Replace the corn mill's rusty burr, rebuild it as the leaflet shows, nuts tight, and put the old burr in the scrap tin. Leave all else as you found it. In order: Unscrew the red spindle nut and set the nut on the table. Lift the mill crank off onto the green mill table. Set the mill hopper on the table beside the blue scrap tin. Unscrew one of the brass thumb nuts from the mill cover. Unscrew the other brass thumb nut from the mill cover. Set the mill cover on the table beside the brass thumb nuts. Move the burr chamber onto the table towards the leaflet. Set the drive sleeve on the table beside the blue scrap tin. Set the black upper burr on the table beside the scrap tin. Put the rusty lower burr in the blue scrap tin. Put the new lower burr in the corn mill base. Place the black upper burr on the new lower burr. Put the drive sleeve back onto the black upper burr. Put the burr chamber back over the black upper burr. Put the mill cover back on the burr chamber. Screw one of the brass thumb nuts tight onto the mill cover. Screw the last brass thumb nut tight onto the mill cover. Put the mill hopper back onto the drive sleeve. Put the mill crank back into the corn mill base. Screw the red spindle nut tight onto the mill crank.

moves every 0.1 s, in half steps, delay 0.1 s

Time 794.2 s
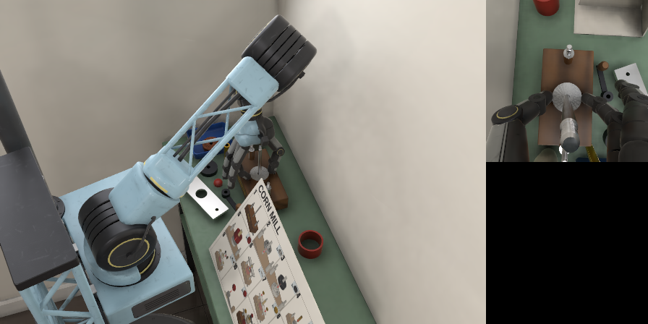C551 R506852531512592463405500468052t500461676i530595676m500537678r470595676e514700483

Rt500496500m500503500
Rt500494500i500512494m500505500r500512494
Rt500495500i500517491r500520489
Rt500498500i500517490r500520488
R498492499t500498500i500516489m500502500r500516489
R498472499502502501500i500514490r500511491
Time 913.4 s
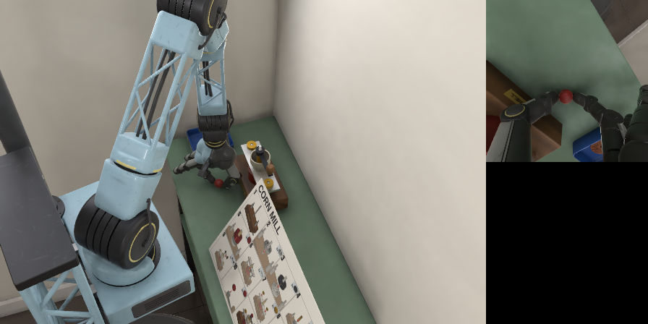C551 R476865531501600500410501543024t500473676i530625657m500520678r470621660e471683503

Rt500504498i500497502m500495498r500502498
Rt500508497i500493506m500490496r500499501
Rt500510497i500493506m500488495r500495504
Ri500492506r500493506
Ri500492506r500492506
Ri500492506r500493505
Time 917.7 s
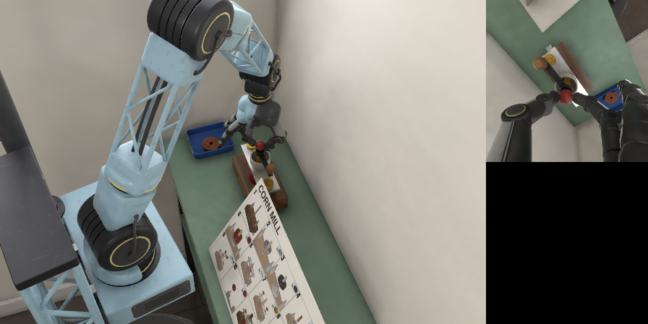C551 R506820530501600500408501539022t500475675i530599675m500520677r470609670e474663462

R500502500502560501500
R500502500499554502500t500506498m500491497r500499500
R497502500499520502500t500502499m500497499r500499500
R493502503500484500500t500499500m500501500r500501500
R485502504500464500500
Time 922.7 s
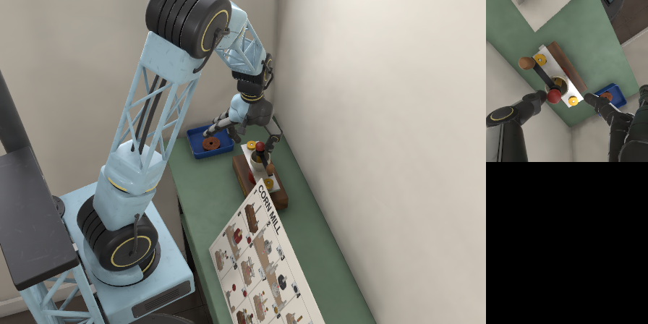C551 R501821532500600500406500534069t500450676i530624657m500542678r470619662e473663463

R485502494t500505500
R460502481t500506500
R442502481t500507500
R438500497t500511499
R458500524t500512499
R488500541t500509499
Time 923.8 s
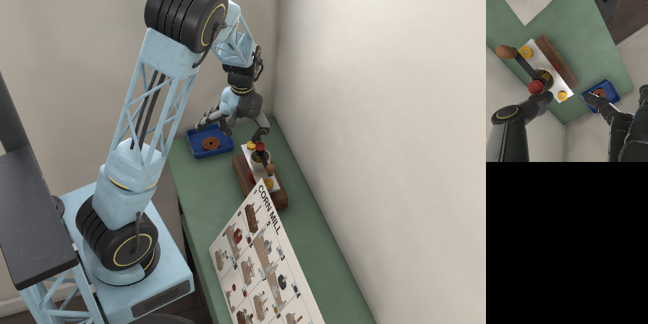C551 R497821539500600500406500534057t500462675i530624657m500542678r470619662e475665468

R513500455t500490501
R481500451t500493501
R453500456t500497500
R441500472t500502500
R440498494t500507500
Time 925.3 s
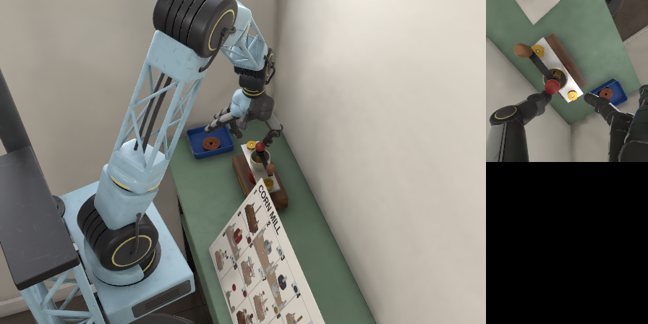C551 R501821535500600500406500533065t500454676i530624657m500542678r470619662e475663464

R518504481t500501500m500490500
R523506489t500503499i500500501m500495499
R521504491t500516497i500496504m500480495r500503498
R515500493t500530492i500493506m500463485r500499500
R510500497t500500501i500501499m500501501r500506495
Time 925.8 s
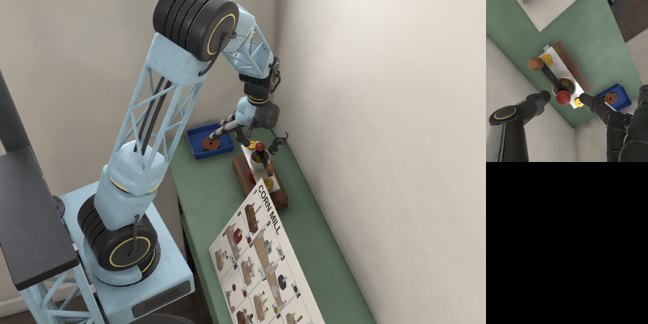C551 R506823530500600500406500534037t500464675i530623659m500524675r470620661e477664463

Rt500494502m500509504
Rt500505500i500502499m500490498r500502498
Rt500525492i500493505m500464485r500496503
Rt500538484m500449470r500493506
Rt500530486i500492506r500494505
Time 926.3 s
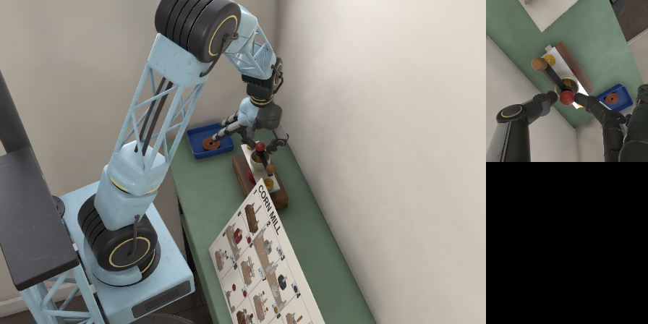C551 R506823530500600500406500534023t500474674i530622660m500520676r470619662e477664463

Rt500532485i500492505m500452470r500494504
Ri500492505m500451470r500495504
Ri500492505r500496503
Ri500493504r500495503
Ri500493504r500497502
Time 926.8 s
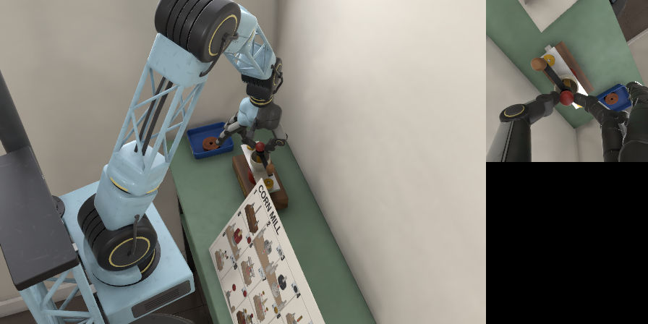C551 R506823530500600500406500534021t500476673i530607669m500520676r470610669e477664463

Ri500493504
Rr500497501
R503498500500508500500i500495503r500498501
R503498500500526500500i500495503r500497501
R501498498500540500500i500495503m500450469r500495502
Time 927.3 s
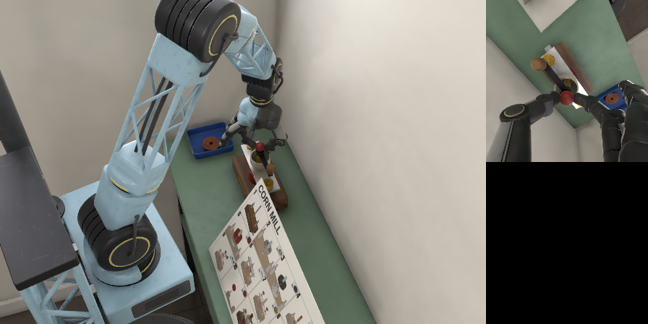C551 R506823530499600500407499538020t500477673i530599674m500520676r470605672e477664463

R501498498500544500500
R501498498501544498500t500530486r500494503
R501498498498544499500r500494503
R501498498498544499500
R501498498500544500500
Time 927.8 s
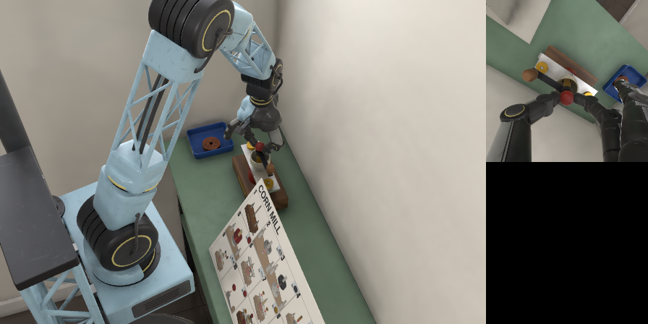C551 R506823530500600500426500567019t500477673i530595677m500520676r470597675e474663465

R500498497500546500500
R500498497500546500500
R501498498500540500500
R500498497500528500500
R501498498498520499500
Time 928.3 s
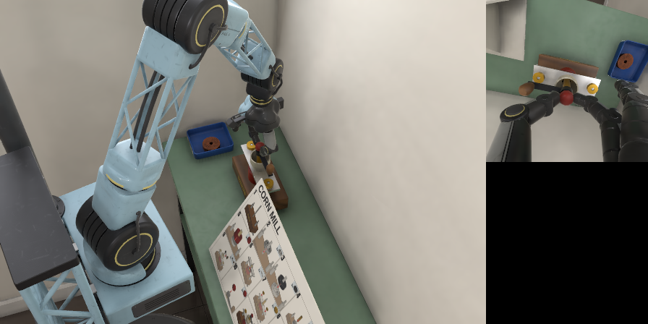C551 R506823530499600500457499590019t500477673i530594677m500519676r470595676e471663467

R500500500500496500500
hold
hold
hold
hold
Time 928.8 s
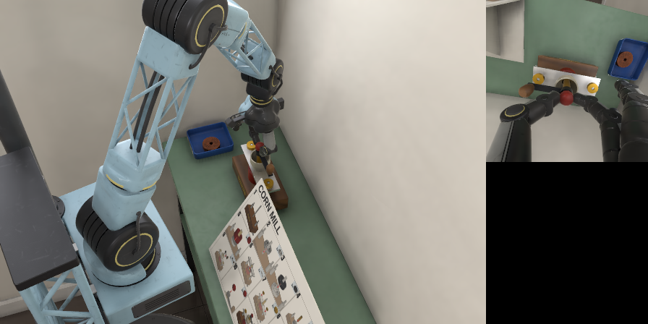C551 R506823530499600500456499590019t500476674i530594677m500519676r470595676e471663467

Rt500521491m500466483
Rt500505498m500491497
Rt500499500m500499500
Rm500500499
Rt500499500m500500499
hold
Rt500497500m500502500
Rt500496500m500503500
Rt500496500
Ri500509496m500504501r500509496
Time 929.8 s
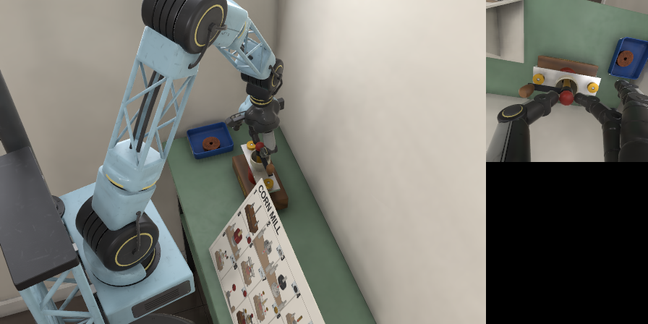C551 R506823530499600500457499590029t500471674i530594677m500524676r470595676e471663467

R500492500t500498501i500517491m500505501r500517491
R500468500i500522486r500521487
R500440500t500498502i500519487m500503501r500518487
R500414497i500513490m500502501r500512491
R500408497i500507494r500508493
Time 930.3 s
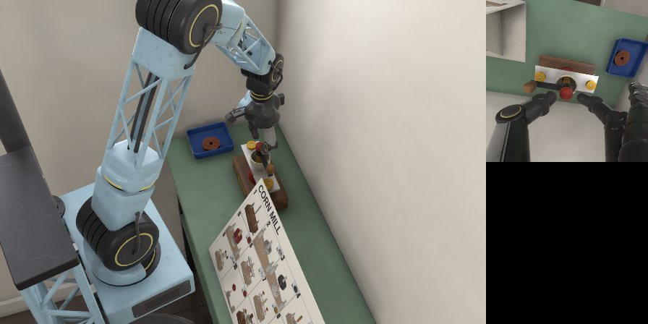C551 R506814530500600501457499590038t500468675i530619662m500529677r470618663e465659461

R500424500i500504497r500505496
R500448500
R502476501
Ri500501499
R500500500
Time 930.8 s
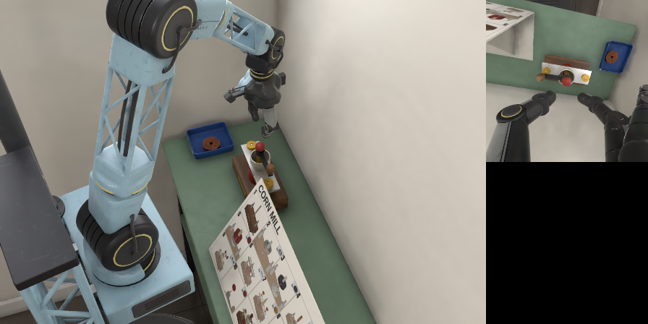C551 R506800530500600501457499590039t500468676i530624657m500530678r470625657e459656455

hold
hold
hold
hold
hold
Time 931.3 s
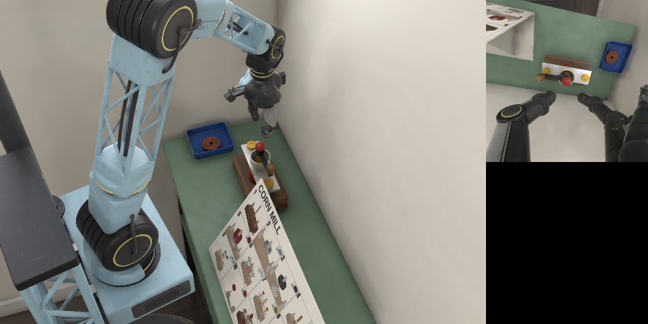C551 R506800530499600500457499590039t500468676i530625657m500530678r470625657e459656455

hold
hold
hold
hold
hold
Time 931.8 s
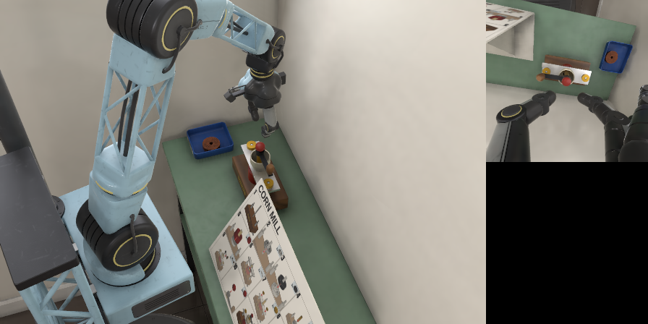C551 R506800530499600500457499590039t500468676i530625657m500530678r470625657e459656455

done
